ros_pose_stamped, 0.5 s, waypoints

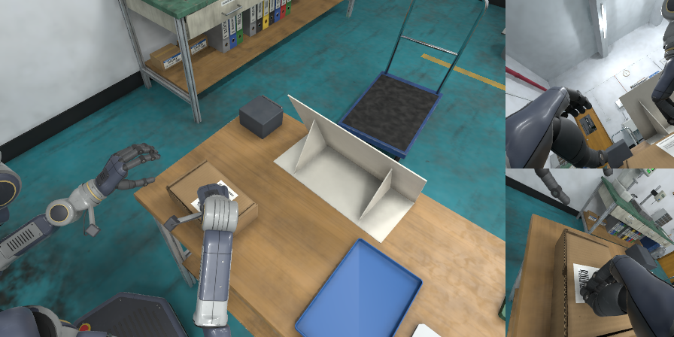R 480 -38 935, 3 8 -100, 35 93 9, 0, tips 15 47 122, 22 51 126, 5 49 125, -12 51 122, -28 53 110. L 407 113 1032, 93 -6 -37, -37 3 -93, 73, tips 15 -3 124, 21 -91 125, 3 -91 125, -12 -92 122, -28 -92 108. Base. Camera 306 -471 1708, 37 49 -79, 80 -60 0
right_pose: {position: {x: 0.4796, y: -0.0384, z: 0.9347}, orientation: {x: 0.177, y: 0.983, z: 0.045, w: 0.008}}
right_gripper: {position: 0.0000}
right_thumb: {thumb_x: 0.0146, thumb_y: 0.0473, thumb_z: 0.1220}
right_index: {index_x: 0.0220, index_y: 0.0511, index_z: 0.1258}
right_middle: {middle_x: 0.0050, middle_y: 0.0488, middle_z: 0.1246}
right_ring: {ring_x: -0.0122, ring_y: 0.0511, ring_z: 0.1218}
right_little: {little_x: -0.0278, little_y: 0.0528, little_z: 0.1095}
left_pose: {position: {x: 0.4071, y: 0.1127, z: 1.0319}, orientation: {x: -0.564, y: 0.605, z: -0.410, w: 0.384}}
left_gripper: {position: 0.0731}
left_thumb: {thumb_x: 0.0148, thumb_y: -0.0028, thumb_z: 0.1243}
left_index: {index_x: 0.0208, index_y: -0.0907, index_z: 0.1253}
left_middle: {middle_x: 0.0035, middle_y: -0.0909, middle_z: 0.1252}
left_ring: {ring_x: -0.0123, ring_y: -0.0915, ring_z: 0.1220}
left_little: {little_x: -0.0277, little_y: -0.0925, little_z: 0.1079}
base: {forward: 0.0000, left: 0.0000, turn_left: 0.000}

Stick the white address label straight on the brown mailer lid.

right_pose: {position: {x: 0.4751, y: 0.0004, z: 0.9404}, orientation: {x: 0.176, y: 0.983, z: 0.043, w: 0.006}}
right_thumb: {thumb_x: 0.0201, thumb_y: 0.0769, thumb_z: 0.1039}
right_index: {index_x: 0.0191, index_y: 0.0302, index_z: 0.1155}
right_middle: {middle_x: 0.0050, middle_y: 0.0400, middle_z: 0.1199}
right_ring: {ring_x: -0.0122, ring_y: 0.0515, ring_z: 0.1218}
right_little: {little_x: -0.0279, little_y: 0.0536, little_z: 0.1095}
left_pose: {position: {x: 0.4072, y: 0.1131, z: 1.0322}, orientation: {x: -0.567, y: 0.605, z: -0.410, w: 0.381}}
left_thumb: {thumb_x: 0.0148, thumb_y: -0.0027, thumb_z: 0.1243}
left_index: {index_x: 0.0207, index_y: -0.0911, index_z: 0.1252}
left_middle: {middle_x: 0.0035, middle_y: -0.0911, middle_z: 0.1252}
left_ring: {ring_x: -0.0123, ring_y: -0.0917, ring_z: 0.1220}
left_little: {little_x: -0.0276, little_y: -0.0929, little_z: 0.1085}
